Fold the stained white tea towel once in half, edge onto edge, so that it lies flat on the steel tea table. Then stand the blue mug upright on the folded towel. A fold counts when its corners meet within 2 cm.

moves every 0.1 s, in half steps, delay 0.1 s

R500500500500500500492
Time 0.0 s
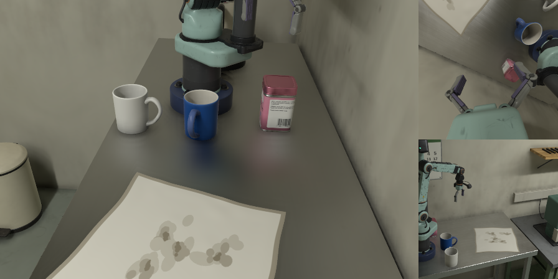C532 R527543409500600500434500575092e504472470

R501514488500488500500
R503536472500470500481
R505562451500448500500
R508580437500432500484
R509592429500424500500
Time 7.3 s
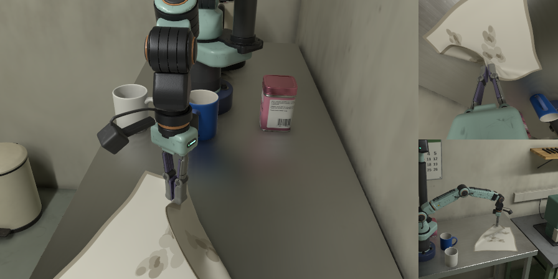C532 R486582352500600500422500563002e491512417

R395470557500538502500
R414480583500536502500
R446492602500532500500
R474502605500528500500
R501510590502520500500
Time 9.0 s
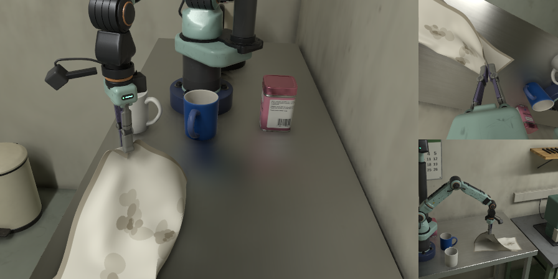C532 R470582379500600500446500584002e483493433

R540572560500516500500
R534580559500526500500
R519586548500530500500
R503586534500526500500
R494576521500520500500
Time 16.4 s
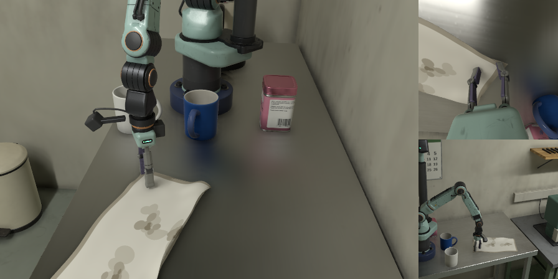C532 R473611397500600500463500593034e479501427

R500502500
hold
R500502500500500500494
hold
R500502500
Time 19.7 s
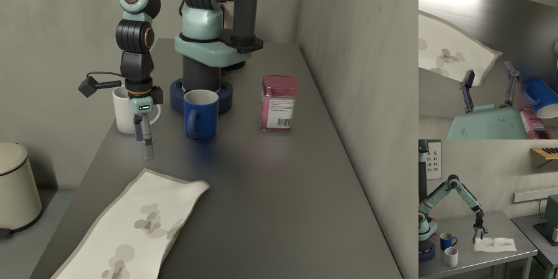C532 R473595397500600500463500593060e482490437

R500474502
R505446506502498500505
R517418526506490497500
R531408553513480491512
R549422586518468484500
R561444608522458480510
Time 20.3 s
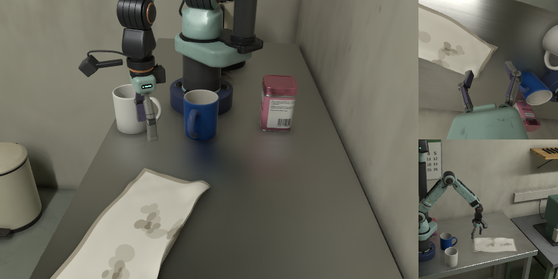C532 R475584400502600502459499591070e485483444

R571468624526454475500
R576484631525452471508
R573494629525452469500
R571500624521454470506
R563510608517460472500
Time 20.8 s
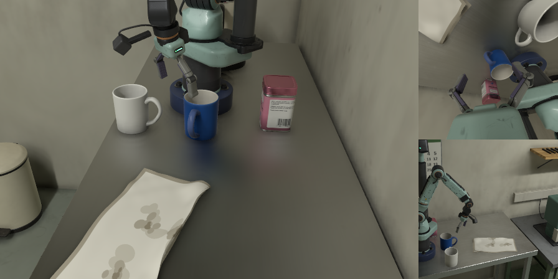C532 R490576427516596523430495571089e490475459

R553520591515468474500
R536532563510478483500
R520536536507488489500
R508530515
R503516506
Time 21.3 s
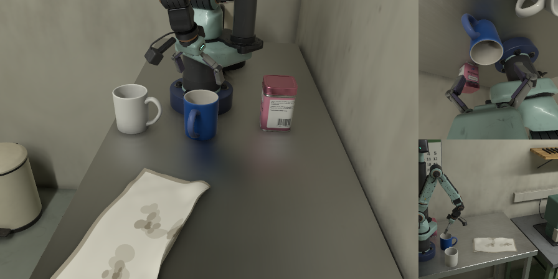C532 R499580442523591534418500557092e490476458

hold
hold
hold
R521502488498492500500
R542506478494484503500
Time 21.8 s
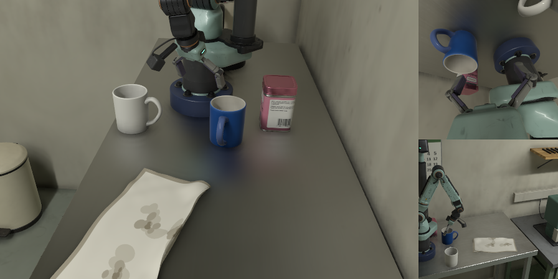C532 R499582442524591535418500557092e489476456

R561510470492476505500
R565516469490476505500
R555532472492480505500
R540552480494486503500
R523568488
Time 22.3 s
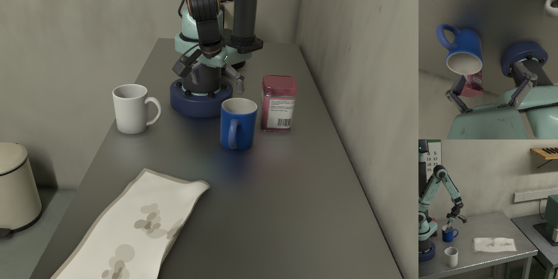C532 R509585437516593533411500545092e493478451

R510572495498496500500
R502564500
R500550500
R498532500
hold
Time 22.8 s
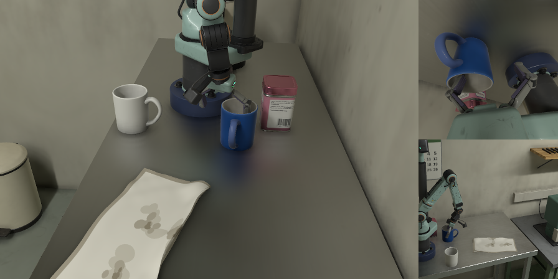C532 R512598436515593533409500541092e493487437

hold
R500500500500500500470
hold
hold
hold
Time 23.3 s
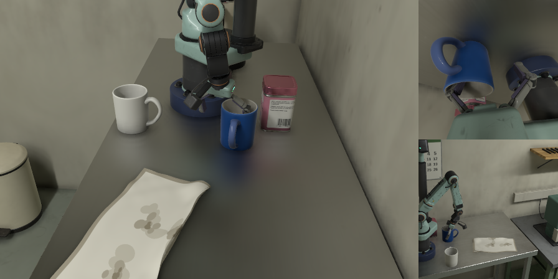C532 R512600436515593533409500541089e493488435

hold
hold
hold
hold
R500470500
R502438500500500500512
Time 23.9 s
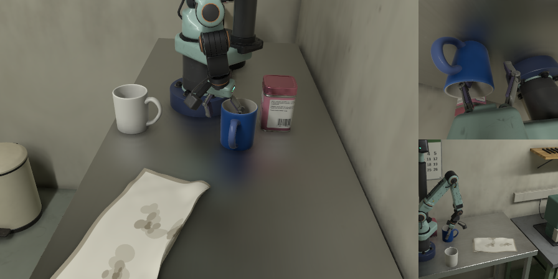C532 R512600436515593533409500541062e493488436

R512414495498498500500
R525412489496496502529
R540436482492492503500
R548464479492490503500
R539486484494492503500
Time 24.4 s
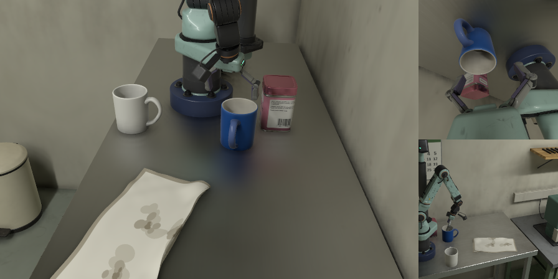C532 R516585434513594530408500539092e495479449

hold
hold
hold
hold
R498524500
R498546500
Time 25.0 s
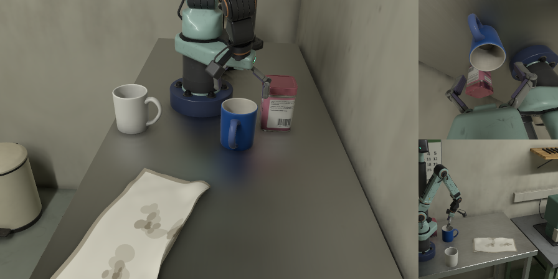C532 R520584432511595529407500537092e497479449

R498568500
R500572500
R500566500
R500552500
R500534500
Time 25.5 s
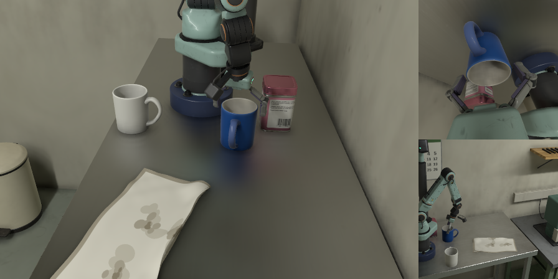C532 R520597432511595529407500537092e497487436

hold
hold
R498500500500500500470
hold
hold
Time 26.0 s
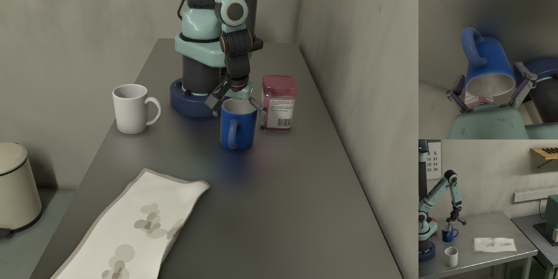C532 R520600432511595529407500537092e498489435

hold
hold
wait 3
R498470496
R493442489498502500500
R472422461498506500500
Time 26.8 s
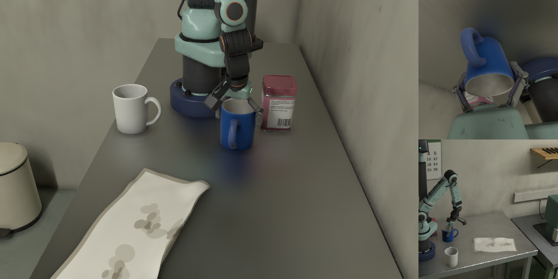C532 R520598432511595529407500537078e497486438

R449424429500510500500
R427446399500512500500
R416468384500514500500
R411486378500516500500
R407494375500516500500
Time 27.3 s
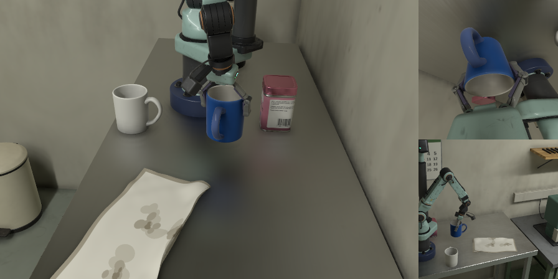C532 R510587418513595528409500542078e493484442

R407498375500516500500
R407498375498516500500
R409498375498516500500
R409500375498516502500
R411506376500516502500
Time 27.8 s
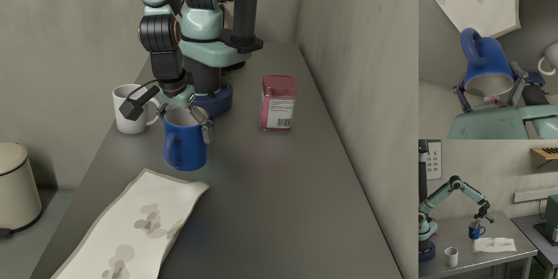C532 R491586392517595527415500553078e485495431

R414514382500516502500
R428532401498514500500
R446550425498510500500
R467558453
R485554475
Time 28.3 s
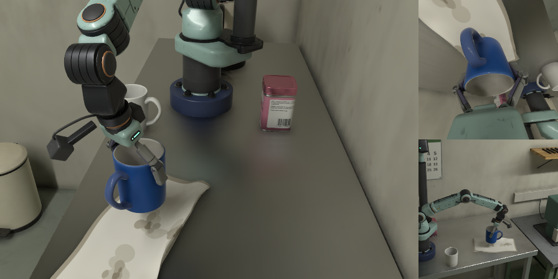C532 R475590369519595525421500561078e478516418

R495536490
hold
R500506500
hold
R502500500
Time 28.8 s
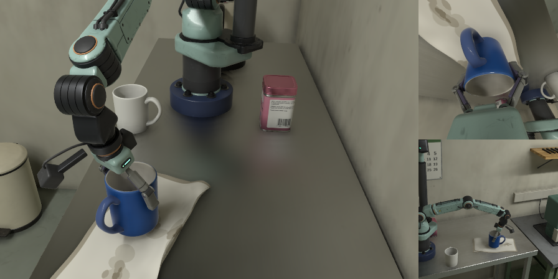C532 R473597366519595524421500562078e477525416

hold
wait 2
R500502500
R500508500
R500512500
R498514498
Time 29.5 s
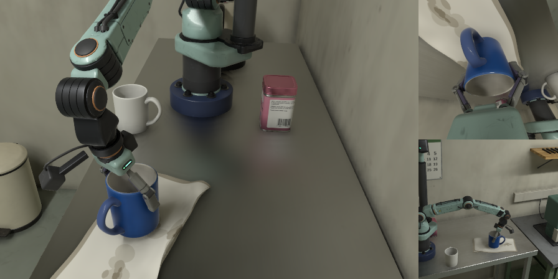C532 R473598366519595524421500562078e477525415

R498514498
R500512498
R500498500
hold
hold
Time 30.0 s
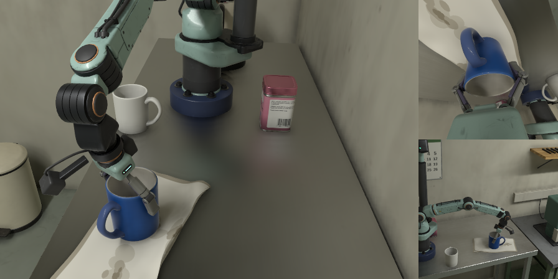C532 R473600366519595524421500562078e477526415

hold
hold
hold
R500500500500500500514
hold
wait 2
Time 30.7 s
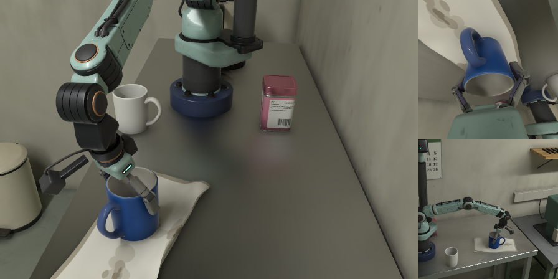C532 R473600366519595524421500562086e477526415

R500498500
R500476500
R500446502
R503416506
R504398516
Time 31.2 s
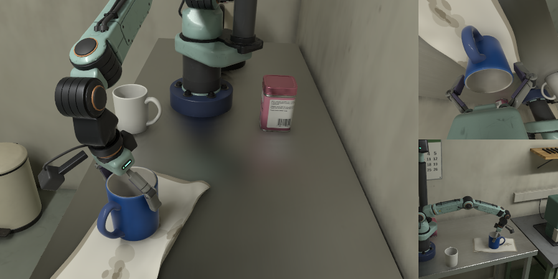C532 R473595366519595524421500562092e478522416

R507394533
R511398551
R515410565
R517422569
R514436563
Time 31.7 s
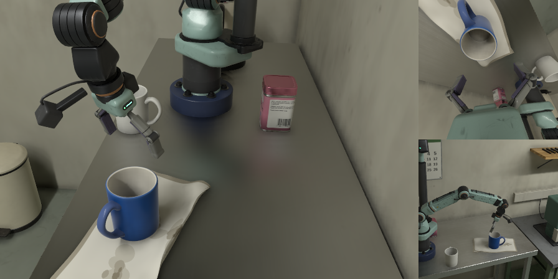C532 R474576373519595524421500562092e478506424

R511450553
R508468535
hold
hold
hold
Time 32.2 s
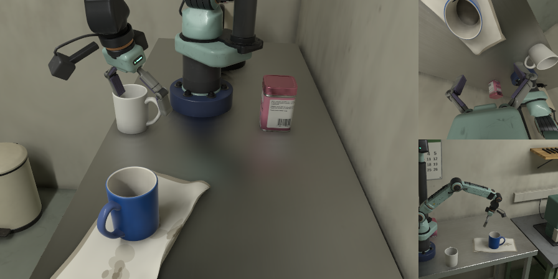C532 R476566383519595524421500562092e480494433

hold
hold
hold
hold
hold
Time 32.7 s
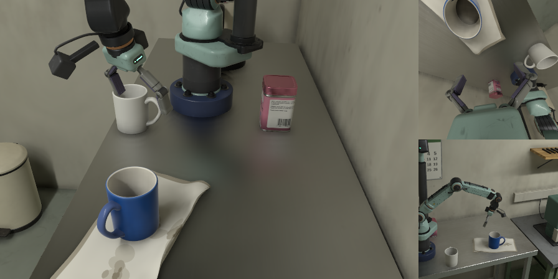C532 R476566383519595524421500562092e479494433

hold
hold
hold
hold
hold
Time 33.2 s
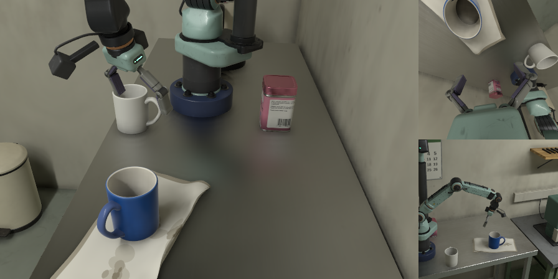C532 R476566383519595524421500562092e479494433

done
